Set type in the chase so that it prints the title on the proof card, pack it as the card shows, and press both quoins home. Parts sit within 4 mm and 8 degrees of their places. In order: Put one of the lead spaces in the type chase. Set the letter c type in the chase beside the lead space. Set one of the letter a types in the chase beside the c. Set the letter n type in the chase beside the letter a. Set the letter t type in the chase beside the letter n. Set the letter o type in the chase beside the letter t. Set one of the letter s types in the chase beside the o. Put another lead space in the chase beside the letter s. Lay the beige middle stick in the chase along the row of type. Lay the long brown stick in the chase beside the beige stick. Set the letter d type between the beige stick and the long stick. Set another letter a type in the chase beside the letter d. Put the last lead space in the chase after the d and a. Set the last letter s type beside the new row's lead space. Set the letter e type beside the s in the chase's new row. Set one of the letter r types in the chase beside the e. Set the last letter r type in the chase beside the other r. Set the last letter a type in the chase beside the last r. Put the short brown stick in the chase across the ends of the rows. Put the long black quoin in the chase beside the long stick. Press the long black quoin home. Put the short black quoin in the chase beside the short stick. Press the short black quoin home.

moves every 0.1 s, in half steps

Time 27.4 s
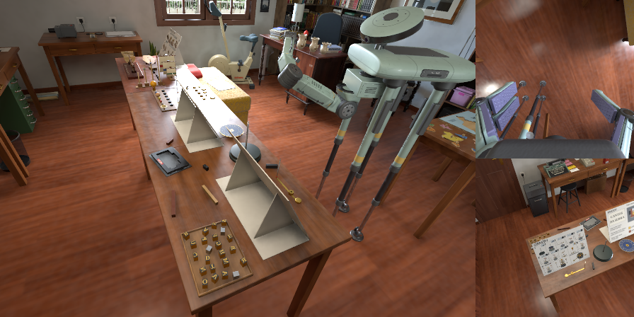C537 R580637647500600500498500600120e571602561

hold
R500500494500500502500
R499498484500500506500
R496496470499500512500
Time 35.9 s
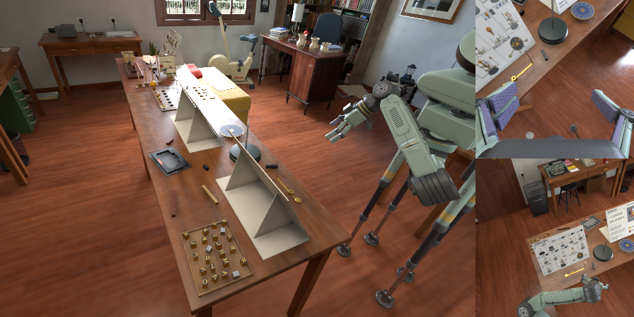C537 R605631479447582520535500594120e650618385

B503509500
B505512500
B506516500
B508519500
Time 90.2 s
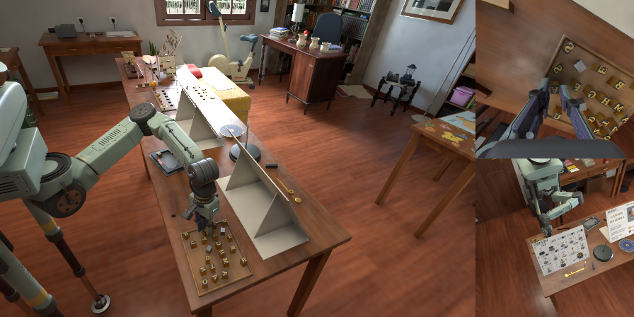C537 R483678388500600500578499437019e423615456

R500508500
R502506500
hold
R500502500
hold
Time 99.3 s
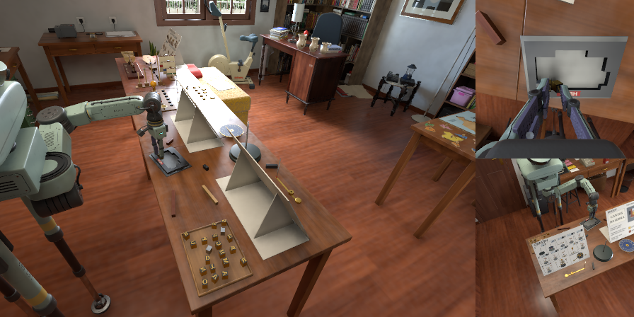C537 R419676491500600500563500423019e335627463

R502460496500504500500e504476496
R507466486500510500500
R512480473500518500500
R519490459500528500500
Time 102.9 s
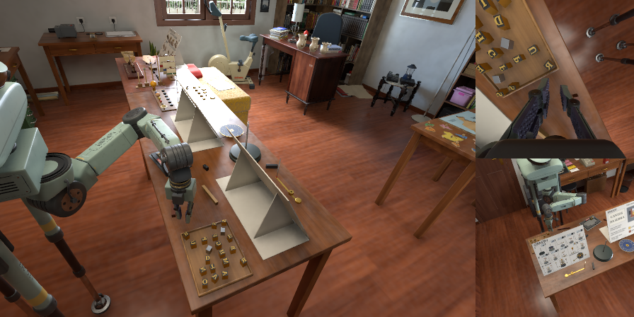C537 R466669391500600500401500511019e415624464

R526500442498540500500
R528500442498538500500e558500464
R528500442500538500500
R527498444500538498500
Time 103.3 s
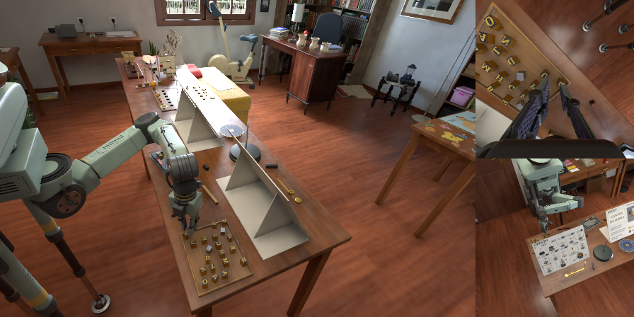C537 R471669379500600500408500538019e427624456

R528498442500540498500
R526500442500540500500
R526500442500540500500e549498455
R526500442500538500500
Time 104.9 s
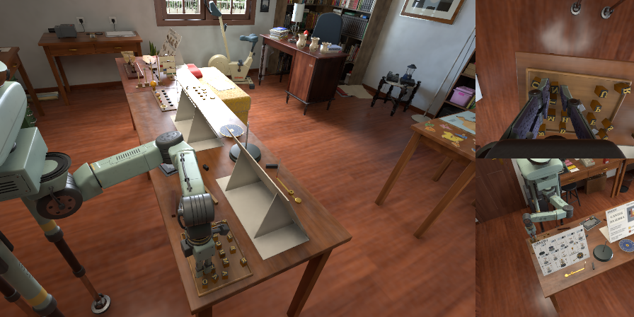C537 R484676352500600500449500586019e450629434

hold
hold
R500502500
R502504502
R502508502
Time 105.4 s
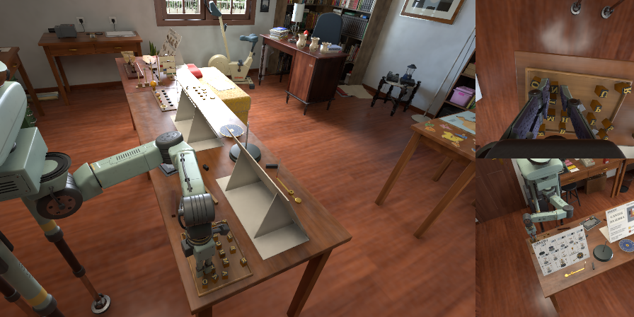C537 R484676352500600500449500586019e450629434

R502508502
R500508500
hold
R500504500
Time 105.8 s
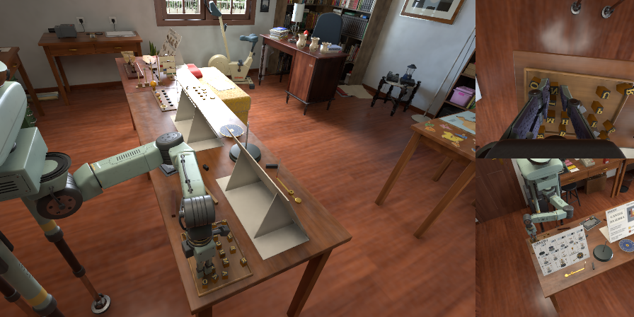C537 R485678352500600500449500586019e450630434

R500502500
hold
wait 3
R500500500500500502500
R500500498
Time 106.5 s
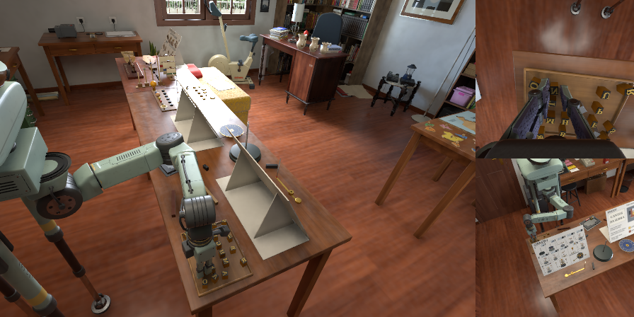C537 R485678352500600500449500586019e450631434

R500502498
R500504500500502500500
R500506500
R500506500
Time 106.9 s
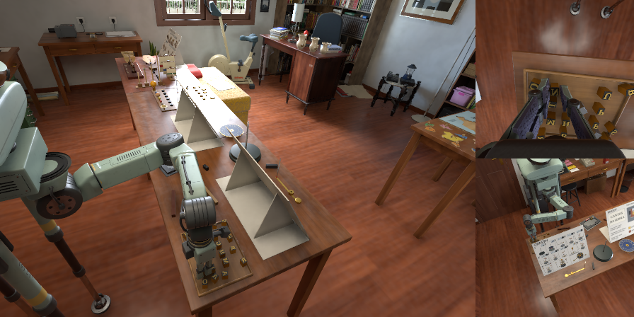C537 R484679352499600500450500586019e450631434

R500506500
R500504500
R500504500
hold
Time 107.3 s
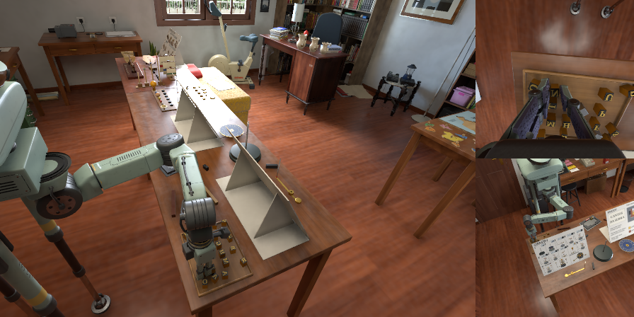C537 R484680352499600500450500586019e450632434

hold
hold
R500500500500500500491
hold
hold
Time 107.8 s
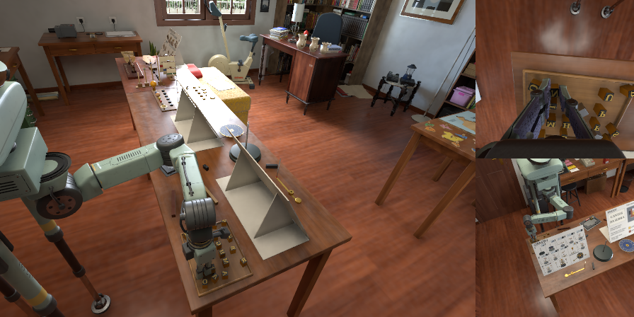C537 R484680352499600500450500586015e450632434

hold
hold
R500500500500500500495
hold
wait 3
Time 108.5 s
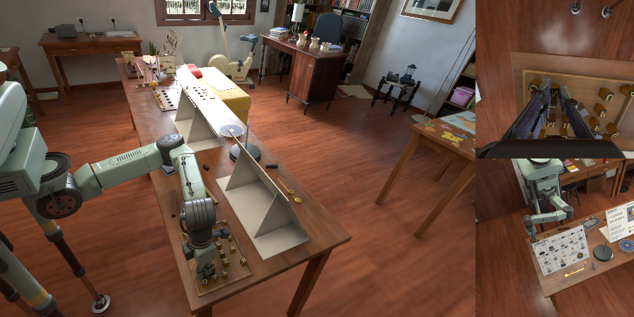C537 R484680352499600500450500586014e450632434

R500492500
R500482500e498484500
R500466500
R498458500500498500500
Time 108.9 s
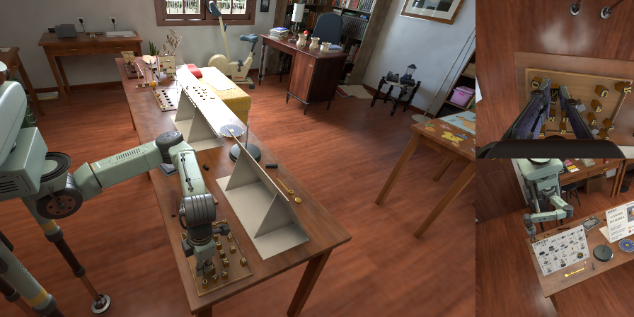C537 R484675352500600500450500586014e450629434

R496454506500494500500
R495458514500490500500e485458509
R488472529500480500500e469448524
R481488541500470500500
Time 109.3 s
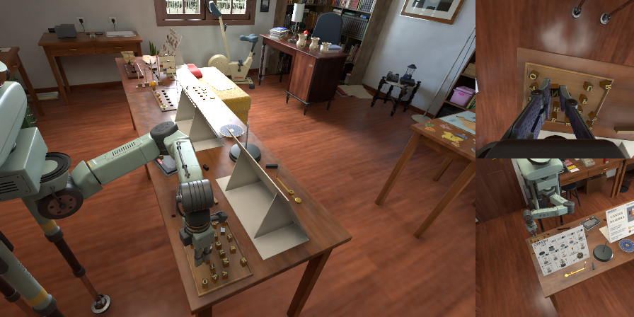C537 R482668356500600500440500580014e447621436

R477498550500466502500e459484545
R477500554500464502500
R475498556500462500500
R475498554500462500500
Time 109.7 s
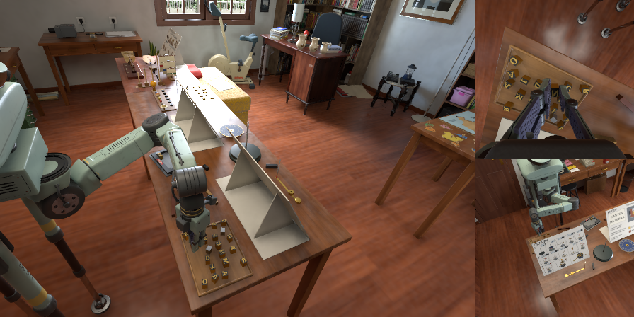C537 R478667366500600500423500564014e437619446

R475500554500462502500e452490539
R475500554502462502500
R475500556502462500500
R475500554500462500500
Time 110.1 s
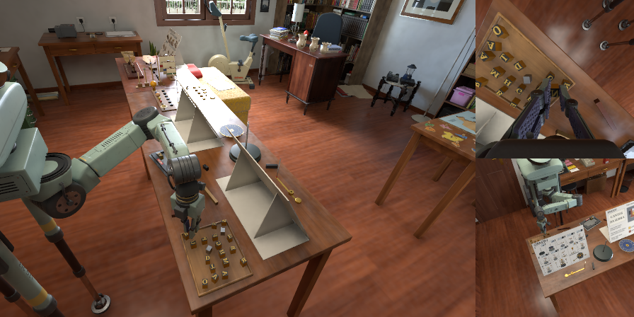C537 R472667379500600500407500537014e427618454

R475500556500462500500
R475498556500462502500e442492532
R475498554500462502500
R475498556500462500500
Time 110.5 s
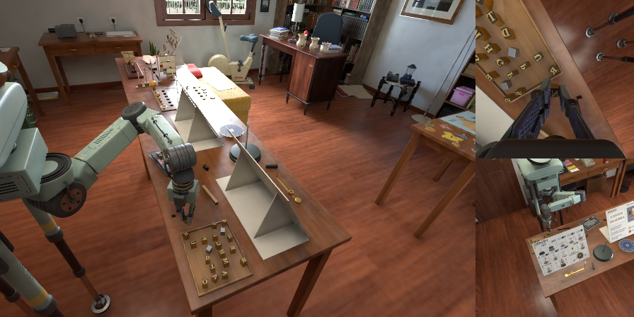C537 R467667391500600500400500509014e415617462

R475500556500464500500
R475500554502462502500e439492522
R475500554502462502500
R477500555500462500500
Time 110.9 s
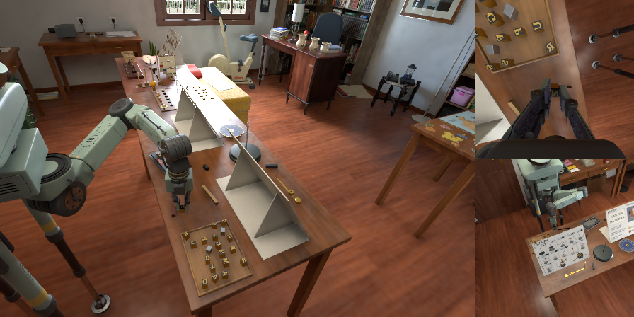C537 R462667402500600500402500481014e401616467

R475502556500462500500e437496516
R475500554500462500500
R475500554502464500500
R475500556500464500500
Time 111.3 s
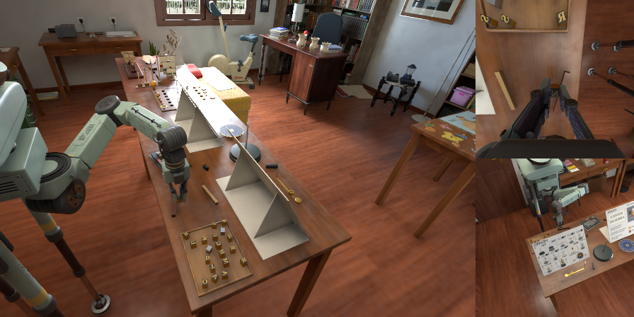C537 R456668414500600500410500456014e388616470

R475500556500462502500e438496504
R475500556500460502500
R475500556502462500500
R477498552502466500500
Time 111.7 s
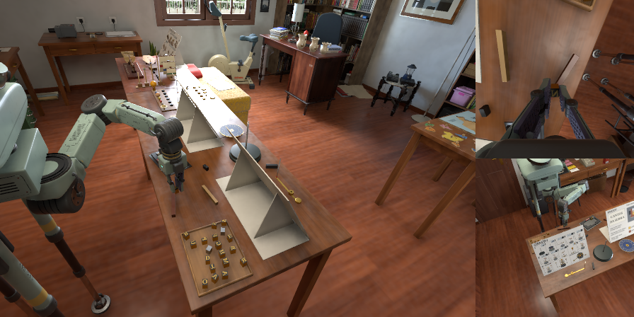C537 R451668426500600500426500432014e375616471

R486498533500478500500
hold
hold
hold
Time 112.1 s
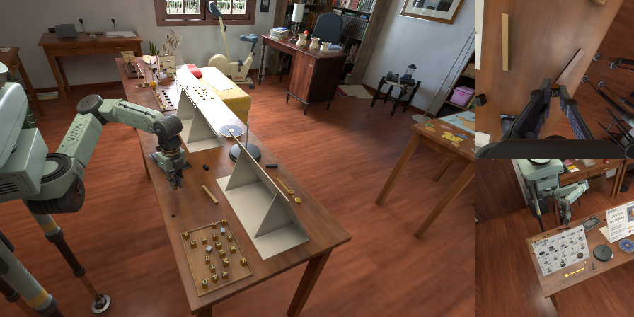C537 R450667429500600500431500427014e371617471

R489498523500484500500e478490497
R479498545500468500500
R473500554500462500500
R475502554500464500500
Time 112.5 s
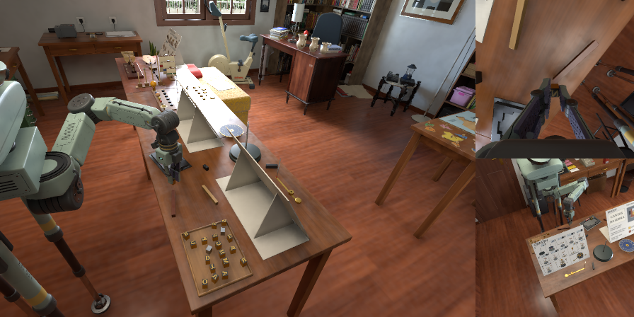C537 R446667438500600500448500414014e363616470

R475500556502462500500e453496489
R473500554502462500500
R473500556500462500500
R475500556500462500500e461494486
